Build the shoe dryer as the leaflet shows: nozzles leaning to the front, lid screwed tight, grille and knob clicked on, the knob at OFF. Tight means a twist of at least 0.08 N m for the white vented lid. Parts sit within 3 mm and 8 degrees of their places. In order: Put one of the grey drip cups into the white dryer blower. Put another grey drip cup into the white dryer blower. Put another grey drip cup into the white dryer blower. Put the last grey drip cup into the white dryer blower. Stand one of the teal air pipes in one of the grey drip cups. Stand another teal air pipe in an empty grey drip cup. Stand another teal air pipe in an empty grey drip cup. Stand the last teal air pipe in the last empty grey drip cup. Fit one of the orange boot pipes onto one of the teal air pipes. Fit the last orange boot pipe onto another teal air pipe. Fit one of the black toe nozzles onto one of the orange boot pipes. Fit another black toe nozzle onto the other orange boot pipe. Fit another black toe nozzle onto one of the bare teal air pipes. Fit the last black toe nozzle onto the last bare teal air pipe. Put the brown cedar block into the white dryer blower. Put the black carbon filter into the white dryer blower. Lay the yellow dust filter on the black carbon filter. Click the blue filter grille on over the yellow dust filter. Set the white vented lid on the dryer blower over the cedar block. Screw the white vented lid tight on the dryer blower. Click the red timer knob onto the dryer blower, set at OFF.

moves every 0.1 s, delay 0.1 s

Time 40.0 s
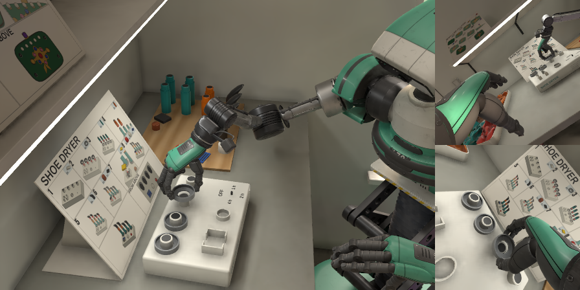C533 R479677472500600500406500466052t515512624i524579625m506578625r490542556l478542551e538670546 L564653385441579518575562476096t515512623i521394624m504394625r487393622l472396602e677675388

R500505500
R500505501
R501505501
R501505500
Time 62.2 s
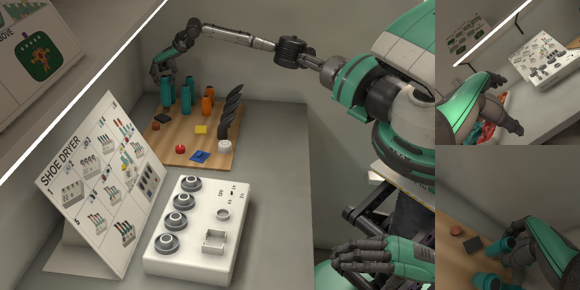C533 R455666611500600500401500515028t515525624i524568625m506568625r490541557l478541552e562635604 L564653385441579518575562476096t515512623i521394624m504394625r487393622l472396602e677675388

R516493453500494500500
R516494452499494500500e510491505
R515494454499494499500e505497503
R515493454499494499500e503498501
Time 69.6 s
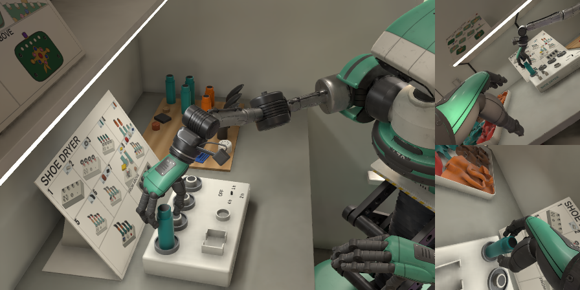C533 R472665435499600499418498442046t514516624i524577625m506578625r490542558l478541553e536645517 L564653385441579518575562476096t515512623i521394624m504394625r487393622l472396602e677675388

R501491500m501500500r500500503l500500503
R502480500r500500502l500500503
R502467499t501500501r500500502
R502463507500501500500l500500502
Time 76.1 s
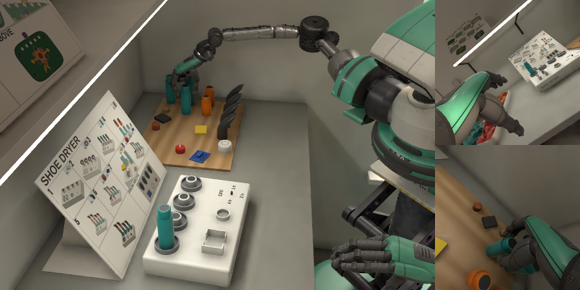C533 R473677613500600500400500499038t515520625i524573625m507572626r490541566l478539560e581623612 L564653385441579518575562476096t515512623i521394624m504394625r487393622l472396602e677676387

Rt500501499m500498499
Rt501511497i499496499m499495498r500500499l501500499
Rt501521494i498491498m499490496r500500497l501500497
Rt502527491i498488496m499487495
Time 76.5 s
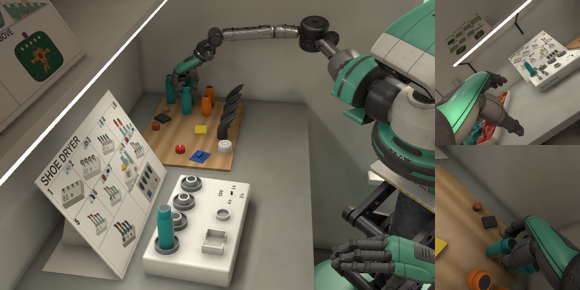C533 R473677613500600500400500499031t515523625i524568626m507569626r490541566l479539559e581623612 L564653385441579518575562476096t515512623i521394624m504394625r487393622l472396602e677676387

Rt502525492r500500497
Rt502526492i499487496m500486495r500500497l500500498
Rt502525492l500500498
Rr500500497l500501498
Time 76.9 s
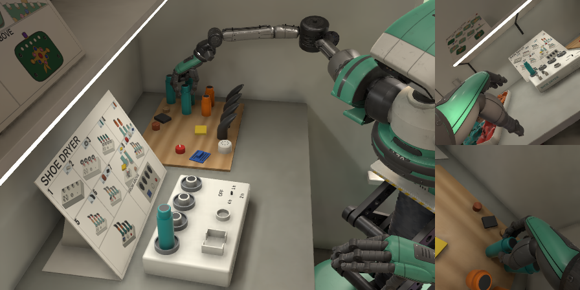C533 R473677613500600500400500499028t516525624i524567625m506569626r490541562l479539556e581623612 L564653385441579518575562476096t515512623i521394624m504394625r487393622l472396602e677676387

Rr500500497l501501498
R500496501
R500492501r500501497l500501498
R500485501
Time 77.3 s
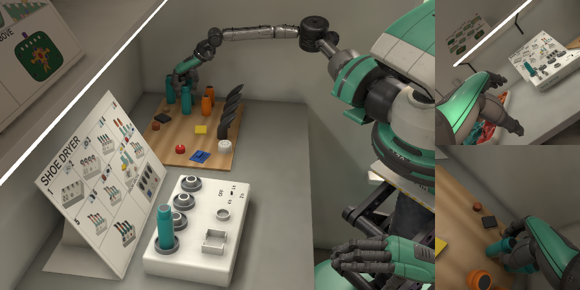C533 R473677613500600500400500499028t515525624i524567625m506569626r490541559l479540554e581623612 L564653385441579518575562476096t515512623i521394624m504394625r487393622l472396602e677676387

R500478499
R501472492t501525492r499501498l500501499
R502471482500499500500
R504479469500498500500
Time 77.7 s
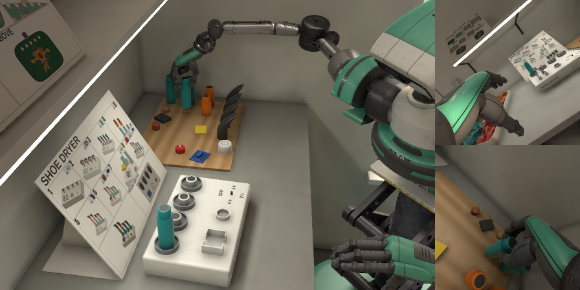C533 R473668612500600500400500499028t515525624i524567625m506569626r490542557l479541552e581622612 L564653385441579518575562476096t515512623i521394624m504394625r487393622l472396602e677676387

R505488459500497500500
R506493453500496500500
R506494452500496500500
R506493453499497500500
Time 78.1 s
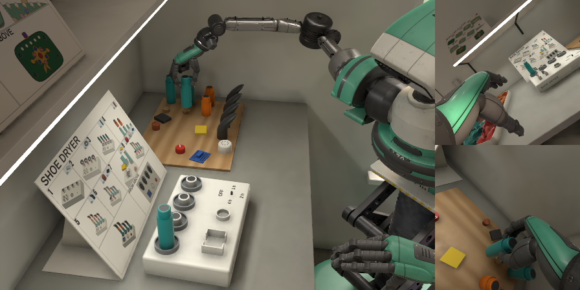C533 R474662596500600500400500495028t515525624i524567625m506569626r490542556l478542551e582620611 L564653385441579518575562476096t515512623i521394624m504394625r487393622l472396602e677676387

R506493453499497500500
R506492454500496500500
R506491454500496499500
R505491454499497500500
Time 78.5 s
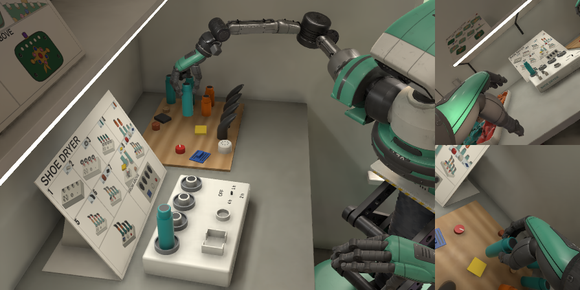C533 R477659577500600500400500490028t515525624i524567625m506569626r490542556l478542551e579620610 L564653385441579518575562476096t515512623i521394624m504394625r487393622l472396602e677676387

R504493454499497500500
R504494453500496500500
R505495453500496500500
R506495453500497500500
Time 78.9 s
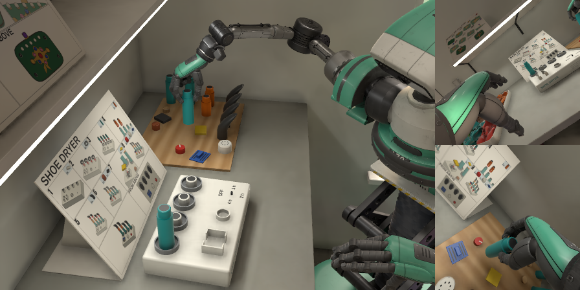C533 R478656557500600500401500486028t515525624i524567625m506569626r490542556l478542551e571625608 L564653385441579518575562476096t515512623i521394624m504394625r487393622l472396602e677676387

R506494452500497500500e462543479
R505496452500496500500
R504495451500496500500
R503498450500496500500
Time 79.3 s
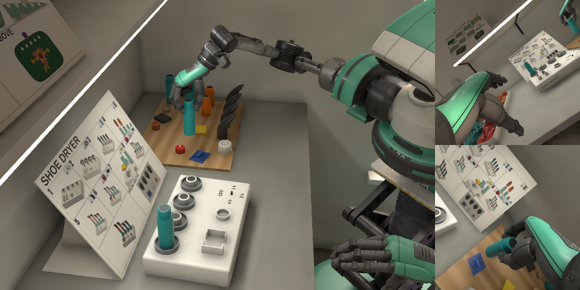C533 R480654537499600500402499481028t515525624i524567625m506569626r490542556l478542551e556641600 L564653385441579518575562476096t515512623i521394624m504394625r487393622l472396602e677675388

R501496450500496500500
R500497452500496500500
R499498453500496500500t503525492m499485494r500501500
R498499452500496501500
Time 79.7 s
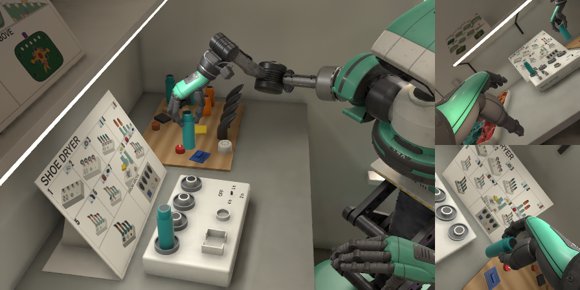C533 R480653516500600500403500475028t515525624i524567625m506569626r490542556l478542551e543651582 L564654385441579518575562476096t515512623i521394624m504394625r487393622l472396602e677675388

R497499452500496501500
R496499452500496501500
R497499452499496500500
R497500453499496501500
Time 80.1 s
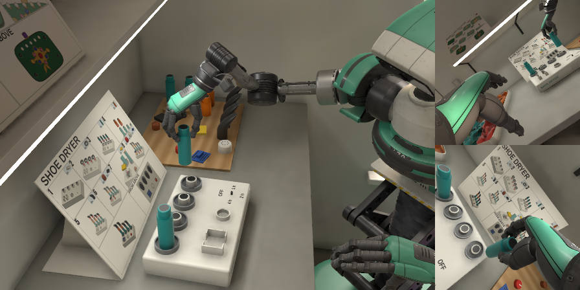C533 R479652496500600501405500470028t516525624i524567625m506568625r490543556l478542551e535652565 L564653385441579518575562476096t515512623i521394624m504394625r487393622l472396602e677675388

R497500454500495501500e493494466
R497500453500495501500
R497500453499496501500
R497499455499496501500
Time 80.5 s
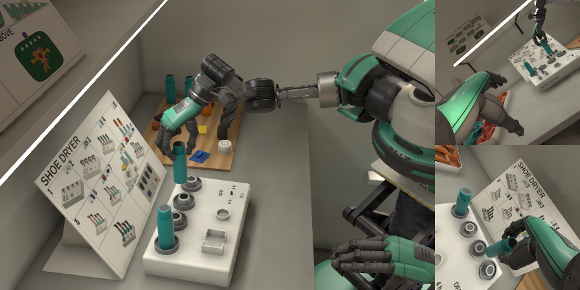C533 R477652476499600501407500463028t516525624i524567625m506568625r490543556l478542551e532650549 L564654385441579518575562476096t515512623i521394624m504394625r487393622l472396602e677675388

R497500458500496501500
R498502464500497501500
R499505471499498501500
R499509482
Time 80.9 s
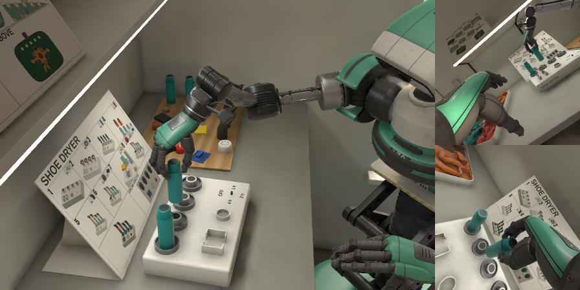C533 R476653458499600501409499458028t516525624i524567625m506568625r490543556l478542551e532647534 L564653385441579518575562476096t515512623i521394624m504394625r487393622l472396602e677675388

R499512492499499500500
R500511498
R500507500
R500503501
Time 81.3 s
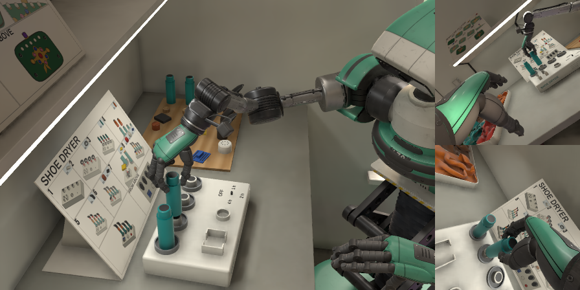C533 R475657453499600500410499457028t516525624i524567625m506568625r490543556l478542551e533648531 L564653385441579518575562476096t515512623i521394624m504394625r487393622l472396602e677675388

Rt501525492i497487496
hold
hold
R501500500
R502502499
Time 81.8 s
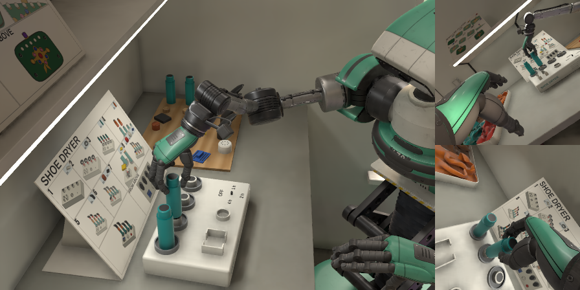C533 R475658453499600500410499457028t515525624i523567625m505568625r490543556l478542551e533649531 L564653385441579518575562476096t515512623i521394624m504394625r487393622l472396602e677675388

R502503499
R501504500
R501505500
R501505500
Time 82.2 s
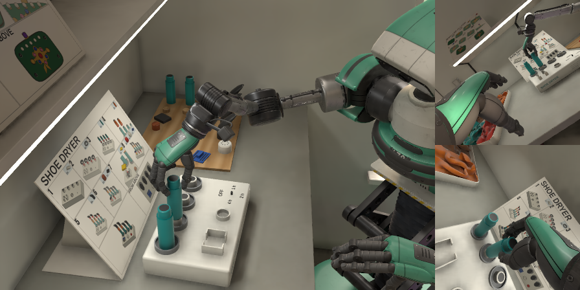C533 R476659453499600500410499457028t515525624i523567625m505568625r490543556l478542551e533650532 L564653385441579518575562476096t515512623i521394624m504394625r487393622l472396602e677675388

R501504500
R500504500
R500504500
R500504500t500525492
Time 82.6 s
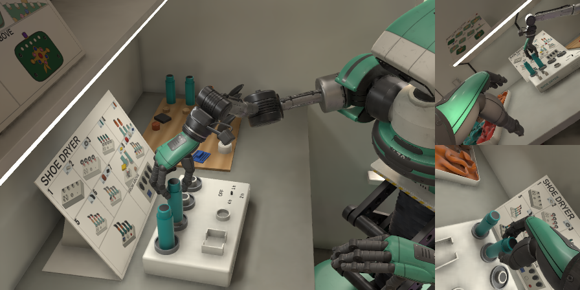C533 R476662453499600500410499457028t515525624i523567625m505568625r490543556l478542551e533651532 L564653385441579518575562476096t515512623i521394624m504394625r487393622l472396602e677675388

R500504500
R500505500
R501505501
R501505501
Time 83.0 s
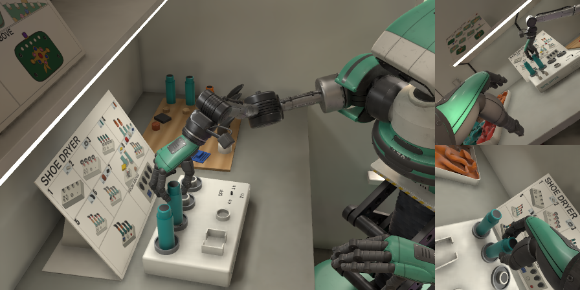C533 R476664452499600500410499457028t514525624i523567625m505568625r490543556l478542551e533652532 L564653385441579518575562476096t515512623i521394624m504394625r487393622l472396602e677675388

hold
R500501500
hold
hold
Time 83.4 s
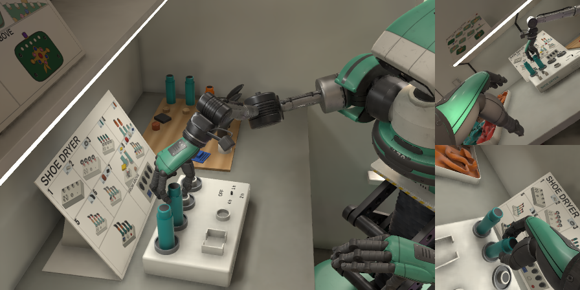C533 R476665453499600500410499457028t514525624i523567625m505568625r490543556l478542551e533653533 L564653385441579518575562476096t515512623i521394624m504394625r487393622l472396602e677675388

hold
Rt501513497i499494498m501492497
Rt499500500i500499500m500499500
Rt500499500i500501500m500501500
Rt500499500i500502500m499502500
Rt500499500i500502500m500502500
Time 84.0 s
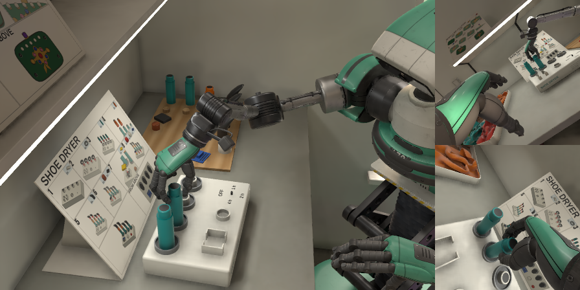C533 R476665453499600500410499457031t514523624i523567625m505569625r490543556l478542551e533653533 L564653385441579518575562476096t515512623i521394624m504394625r487393622l472396602e677675388

Rt500498500i500503500m500503500
Rt501492500i500509500m500508500r500499502l500498502
Rt501491500i500510500m501509500r500498506l500499503
Rr500499505l501498506
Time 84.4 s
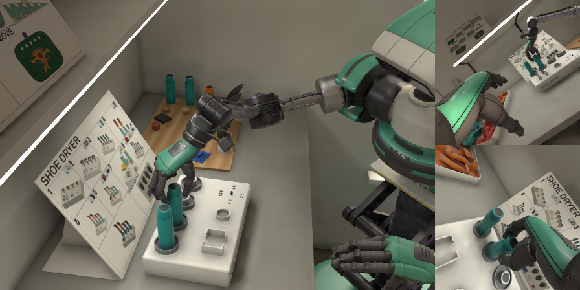C533 R476665453499600500410499457038t514520624i523572625m505574626r490543557l478541552e533653533 L564653385441579518575562476096t515512623i521394624m504394625r487393622l472396602e677675388

Rr500499503l501499504
Rr500500502l500500503
Rr500500502l500500502
Rr500500502
Rr500500502
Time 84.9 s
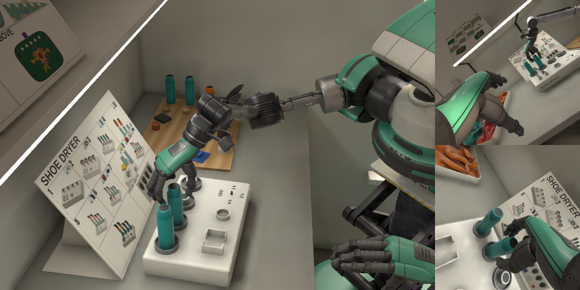C533 R476665453499600500410499457052t515513624i523580625m506580626r490541563l479540558e533653533 L564653385441579518575562476096t515512623i521394624m504394625r487393622l472396602e677675388

Ri500501500r500500502l500500501
hold
Rr500499501
R500496500r500499501
R500490500
R501478501
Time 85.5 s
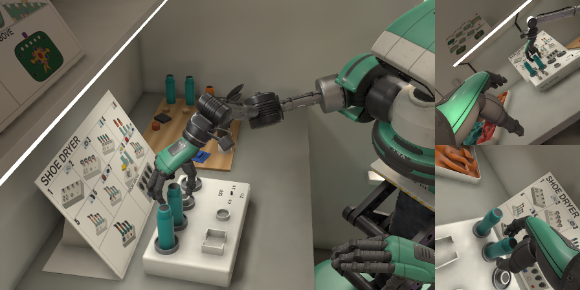C533 R476664453499600500410499457053t515513624i523580625m506580626r490540566l478540559e533653533 L564653385441579518575562476096t515512623i521394624m504394625r487393622l472396602e677675388

R501465501e497479495
R501463510500501500500
R500474526500503500500
R499487539500505500500
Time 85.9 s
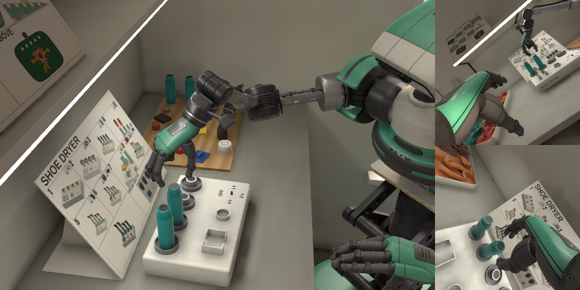C533 R476652455499600500409499458053t515513624i523580625m506580626r490540566l478540559e532646532 L564654384441579518575562476096t515512623i521394624m504394625r487393622l472396602e677675388

R499496547500506499500
R501501548500506499500
R502503548500506499500
R503503547501506499500
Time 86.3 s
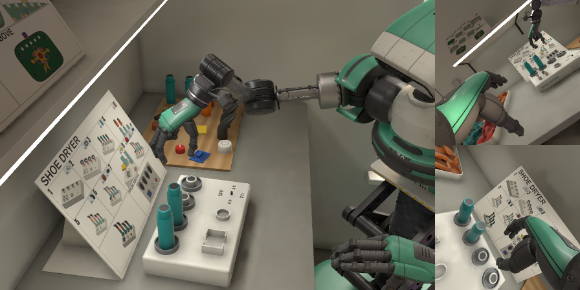C533 R476650474499600499406498466053t515513624i523580625m506580626r490540566l478540559e531649545 L564653385441579518575562476096t515512623i521394624m504394625r487393622l472396602e677675388

R503502548501506499500
R502502549500506499500
R501502549500506499500e510501540
R501502549501506499500
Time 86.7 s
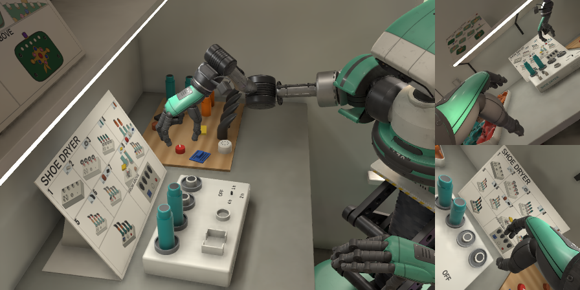C533 R478651495499600499403499474053t515513624i523580625m506580626r490540566l478540559e534652561 L564653385441579518575562476096t515512623i521394624m504394625r487393622l472396602e677675388

R502501550501506500500
R502501550500506500500
R501500550500507499500
R499500550500507499500
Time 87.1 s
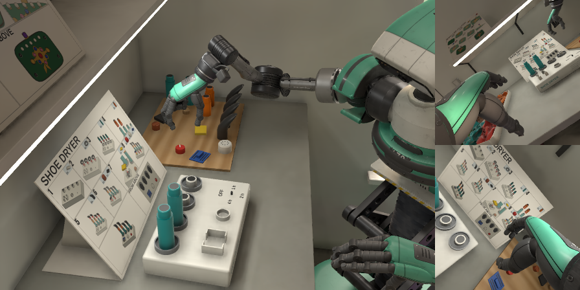C533 R479652516499600499401499483053t515513624i523580625m506580626r490540566l478540559e540651578 L564653385441579518575562476096t515512623i521394624m504394625r487393622l472396602e677675388

R498502550500506499500
R497503550501506499500
R494503549501507500500
R491502549500507500500
